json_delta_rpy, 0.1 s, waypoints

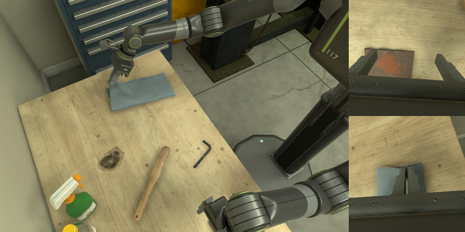R 671 -517 73, 58 2 -81, -18 -97 -15, 4. L 641 140 172, 16 -5 -99, 0 -100 5, 110. Camera 773 162 892, -25 -44 -86, -87 49 0

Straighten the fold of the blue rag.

{"right": {"position": {"x": -1.0, "y": -1.5, "z": 2.1}, "rotation": {"roll": 0.6, "pitch": -1.1, "yaw": 0.3}, "grip": 0.00}, "left": {"position": {"x": 0.7, "y": -0.1, "z": -0.5}}}
